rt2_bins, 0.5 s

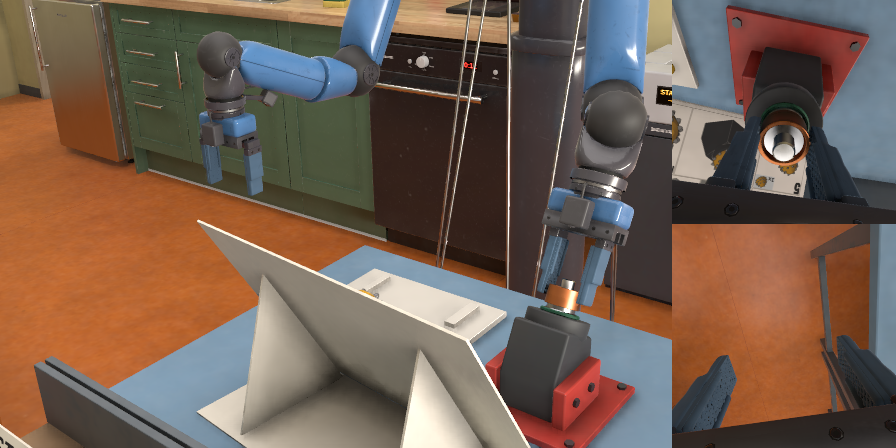R 543 -261 929, 0 0 -100, 0 100 0, 94. L 574 388 923, 50 -1 -87, 1 100 0, 43. Camera 1465 814 1449, -68 -62 -40, -65 75 -6

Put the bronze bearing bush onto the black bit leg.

0 128 128 128 128 128 128 0 131 128 124 128 128 128 164
